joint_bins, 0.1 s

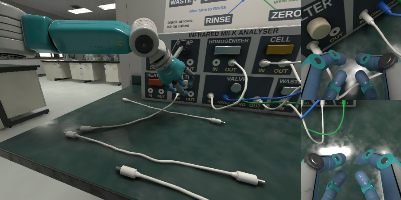R joints 80 102 -58 130 -95 70 9, 448 -368 230, 57 0 -82, -57 -71 -40, 22, tips 0 -18 123, 18 0 123, 0 18 123, -18 0 123. L joints 75 44 -67 98 -129 51 -2, 598 57 93, 60 -44 -67, -4 -85 52, 22, tips 0 18 123, 18 0 123, 0 -18 123, -18 0 123. Torso joints 340. Base. Head 19 19. Camera 166 30 193, 89 31 -33, 32 -95 0

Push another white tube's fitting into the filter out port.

128 128 128 128 128 128 128 46 128 128 128 128 128 128 128 128 128 128 128 128 129 130 126 125 143 120 108 44 128 128 128 128 128 128 128 128 128 128 128 128 128 128 128 128 128 128
